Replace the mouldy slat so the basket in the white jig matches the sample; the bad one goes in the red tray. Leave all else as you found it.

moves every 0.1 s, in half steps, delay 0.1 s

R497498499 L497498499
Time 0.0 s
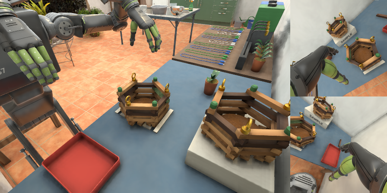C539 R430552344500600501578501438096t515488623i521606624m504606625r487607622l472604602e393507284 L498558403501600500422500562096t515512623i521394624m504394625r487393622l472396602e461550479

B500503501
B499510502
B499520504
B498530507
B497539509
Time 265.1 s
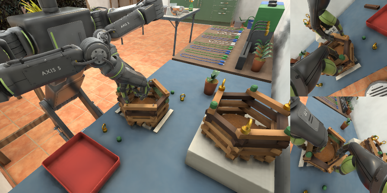C539 R491589356499600499589501545036t514520625i524571625m506571625r490540566l479539560e405546307 L477598379500600500419500558009t515465624i524442625m506441625r490460566l478461559e510532447

Lt501489496i499506498m500506497r500500497l501499497
Rt504510498 Lt501492497i499504498m500505498r500500497
Rt504511498 Lt501491497i499505498r500500497l501499498
Lt501490497i499506498m499503499r500500497l501499498
Lm499502499r500500497l501499498
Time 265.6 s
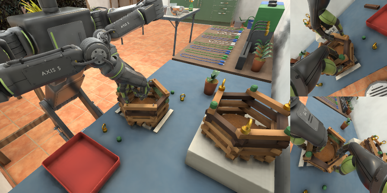C539 R491589356499600499589501545036t515521624i524571625m506571625r491540566l479539560e405546307 L477598380500600501419500558004t515463623i523442625m506446624r490460562l478460556e510532447

Rt505511498 Lt500501501i500501500m500497502r500500504l501501504
Lt500496499i500503499m500499500r500500504l501501503
Rt505512498 Lt501491497i499506498m500501499r500499500l501500500
Rt505512499 Lt501493498i499505499m500501500r500500497
L501496502t501495499i499504499m500500501
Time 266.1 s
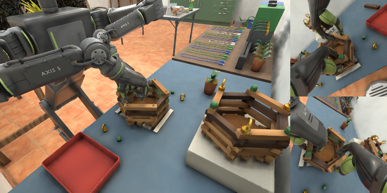C539 R491589356499600499589501545035t515521624i524571625m506571625r491540566l479539560e405546307 L477598379500600501419500558004t515463623i524442625m506446623r491460563l478460557e510532447

Rt505513499 Lr499500497l501499498
Lt500496499i500503499m500499500l501499498
Lt500497499i500502499m500498500
Lt500498500m500498501r500499499l501501500
L503496501t500499500m500498501r500499501l501501501
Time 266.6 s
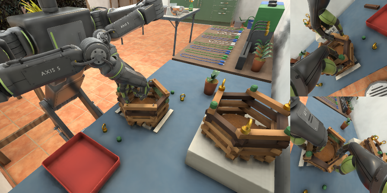C539 R491588356499600499589501545035t515522625i524571625m506571625r491540566l479539560e405546307 L477598379500600501419500558006t515464624i524441625m506444624r490460560l478459554e510532447

Li500502500r500499502l501501502
hold
Rt505513498 Lt500499500i500501500r500500502l501501502
Lr500500502
Lm500499500
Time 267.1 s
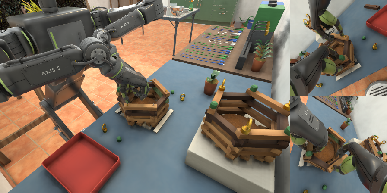C539 R491588356499600499589501545035t515522625i524571625m506571625r491540566l479539560e405546307 L477598379500600500419500558008t515465625i524441626m506443625r490459563l478461557e510532447

Lt500498499l501500501
L502496504r500500501
L502494504
Rt504513497 L501494502
L501492502
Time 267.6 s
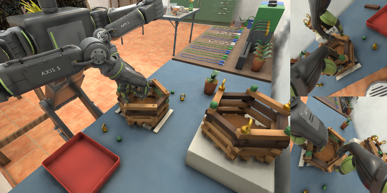C539 R491588356499600499589501545034t515522625i524571625m506571625r491540566l479539560e405546307 L477598379500600501419500558009t515466624i524440626m506442625r491459564l478461558e510531448

hold
Rt502505499
Rt498493501 Lt500497499m500501500
Rt497489502 Lt500496499i499503499m500504500r499500499l500500499
Rt496489502
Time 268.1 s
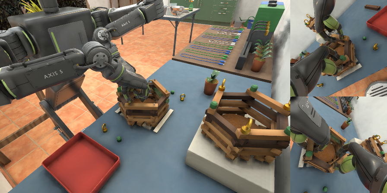C539 R491591356500600500589500546028t517528623i524571625m506571625r490540566l479539560e405547307 L478597380500600500419500558007t515464624i524442626m506443625r490459564l479461558e510531448

Rt497492502 Lr500500498l500499498
Lt500495499i500504499m500501499
hold
Lt500496499m500500499l501500501
Rt499497500 Li499503499r500500501
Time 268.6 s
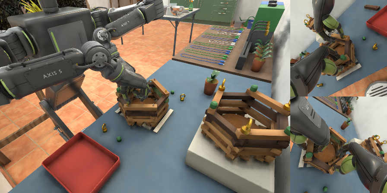C539 R491591356500600500589500545033t515524624i524571625m506571625r491540566l479539560e405547307 L478597379500600500419500558010t516467625i525439626m506442625r490459562l478460556e510531447

hold
R496504502t499497500 Lt499497499r500500501
R496506500t499496500e495496498 Ll501500501
Rt499496501 L499496503
L499494503t499495499i499504499
Rt499495501 L499494503m500501499r500500499l501500499
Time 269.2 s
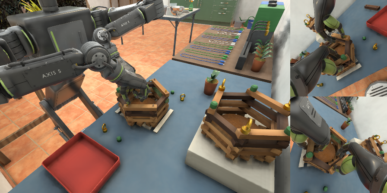C539 R491591356500600500589500545033t515524624i524571625m506571625r491540566l479539560e405546307 L478597380500600501419500558010t515466625i524439626m506442625r490459564l478460558e510531447

Lt500494499
Lt500495499r499500498l501500498
Rt499495501 Lt500496499l501500499
Lt500497499i500504499r500499500
Rt500495501 L498496501m500501500
Rt500494501 Lt500497499l501500501
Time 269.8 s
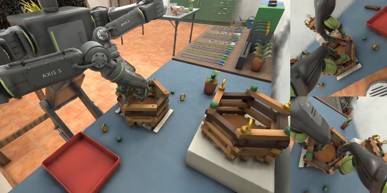C539 R491591356500600500589500545033t515523624i524571625m506571625r491540566l479539560e405546307 L478596380500600500419500558010t515466625i524440626m506442625r491460562l478460556e510530448

Lr499500501
L498502501r499500501
L498506501l501500501
L498508501r500500501
L501506502i499502499m500499500
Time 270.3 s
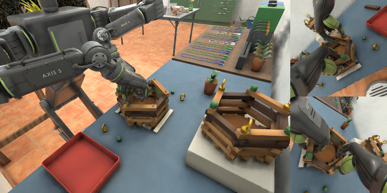C539 R491591356500600500589500545034t515522625i524571625m506571625r491540566l479539560e405546307 L478597379500600500419500558009t515466625i524440626m506443625r490459563l478460558e510531447

Lt500500499i499500499m500498500r500500501l501500501
Lt500502500i500498500m500495501r500500502
L498498501t500503500i500496500m500494501l501500501
Li500497500m500495501
Lt500502500
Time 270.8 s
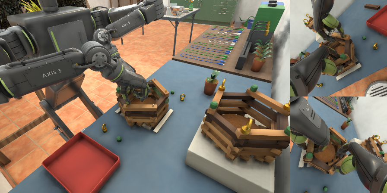C539 R491591356500600500589500546034t515522625i524571625m506571625r491540566l479539560e405546307 L478598380500600500419500558015t515468624i524438625m506438625r490459565l478461559e510531447

Lt500508500i500493500m500493500
Lt500509500i500491500m500492500l501500500
Li500493500m500493500
Rt501495500
hold
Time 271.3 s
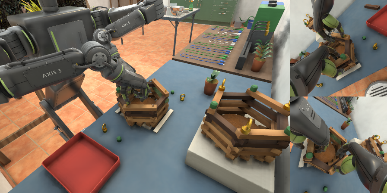C539 R491591356500600500589500546034t515522624i524571625m506571625r491540566l479539560e405546307 L478598380500600500419500558033t515477624i524429625m506429625r490459565l478461559e510531447

hold
R496500500
R496490500
R496478502 L498494501
R496468502 L496480502
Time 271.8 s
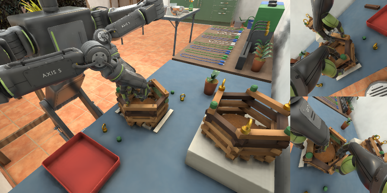C539 R491589356500600500589500546035t516521624i524571625m506571625r491540566l479539560e405545307 L478598379500600500419500558033t515477624i524429625m506429625r490459566l478461559e510531447

R496472502t499496501 L496466500e493474505
R498482501t499501500 L493464492e490476497
Rt499504500 L485470484e490484487
L484478481
L486486482
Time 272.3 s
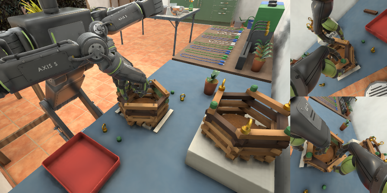C539 R490585356500600500589500545036t515521625i524571625m506571625r490540566l479539560e404544307 L475590376500600500419500558033t515477624i524429625m506429625r490459566l479461559e507526445

L490492491
hold
L499498503
hold
hold
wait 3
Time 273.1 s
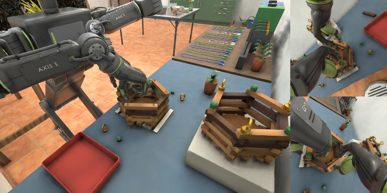C539 R491585356500600500589500545035t515522625i524571625m506571625r490540566l479539560e404544307 L474589375500600500419500558033t515477624i524429625m506429625r490459566l479461559e506526443

L498500501
hold
hold
L496498500t500497500i500502500m500503500
L493500499t500495500i500505500m500505500
L494500500t500495500m500505500
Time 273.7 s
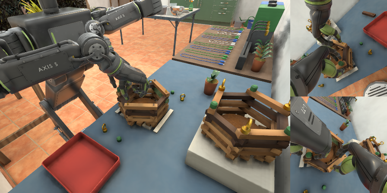C539 R491585356500600500589500545035t515522625i524571625m506571625r490540566l479539560e404544307 L473590374500600500419500558029t515475624i524431625m506431625r490459566l479461559e506526442

Lt500496500i500505500m500505500
Lt500496500i500505500m500505500
Lt500496500i500505500m500505500
Lt500496500i500505500m500505500
Lt500496500i500505500m500505500
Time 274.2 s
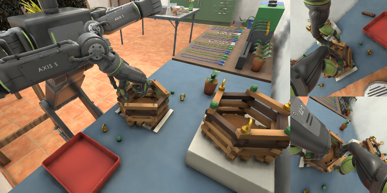C539 R491585356500600500589500545035t515522625i524571625m506571625r490540566l479539560e404544307 L473590374500600500419500558015t515468624i524438626m506439626r490459566l479461559e506526442

Lt500496500i500500499m500501500
R499498503 Lt500498500i500499499
Lt500497499i499504499m500504498
Lt500493498i499507499m500507498r500500497l500500497
L499496503500502500500t500495498m500506498
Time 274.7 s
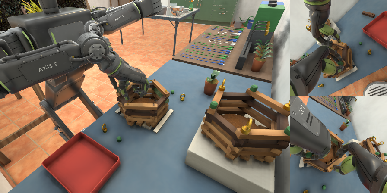C539 R491585356500600500589500545035t515522625i524571625m506571625r490540566l479539560e404544307 L473590374500600500419500558010t515465624i524440625m506441625r490459565l479461559e506526442

L502482506r500500497
L507468512500504500500t500496498r500500497l501499498
L531474533500510500500t501494498l501499498
L557490555498516501500t501492498r500500497l501499498
L573498570498522501500r500500497l500500498e534518631
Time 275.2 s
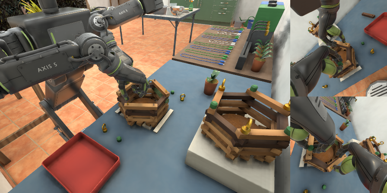C539 R490585356500600500589500545035t515522625i524571625m506571625r490540566l479539560e404544307 L480585380500600500424500564009t515466624i524441625m506443625r490459560l479460555e510525455

L579500574500524500500t501491498i499505499l500500498e523520642
L579498572500524500500r500499497l500500498e508524643
L576498571500524500500i499506498l500499498e494530640
L576498571500522500500e482532632
L576500571500522500500r499499499e473534621
